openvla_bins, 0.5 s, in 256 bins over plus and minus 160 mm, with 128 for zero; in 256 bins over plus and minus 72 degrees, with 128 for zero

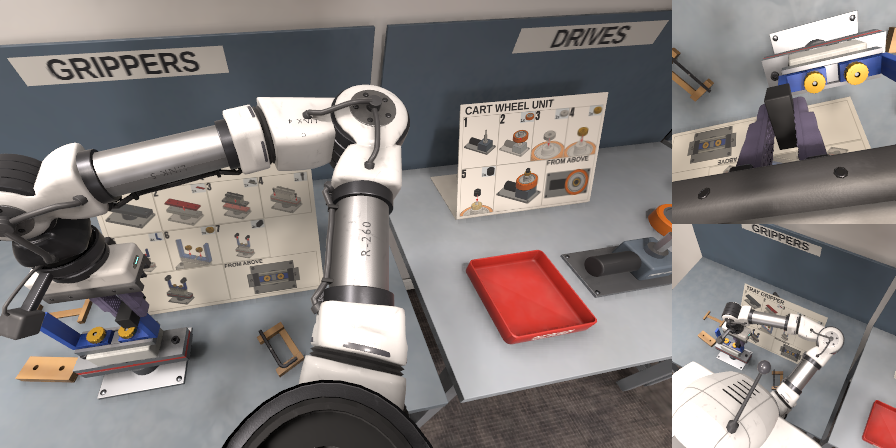R -306 127 454, 0 68 73, -99 12 -11, 19. Base. Camera 624, 0 -68 -74

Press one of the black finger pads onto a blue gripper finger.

128 128 128 128 128 128 84 128 128 128
